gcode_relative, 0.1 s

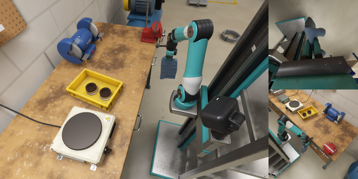R 378 -430 893, 0 0 -100, 0 -100 0, 9. Camera 416 463 1644, 16 -58 -80, -97 -25 -1

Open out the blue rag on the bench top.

G91 G1 X0.1 Y-0.1 Z9.2 A0.0 B0.0 C0.0 S5.5
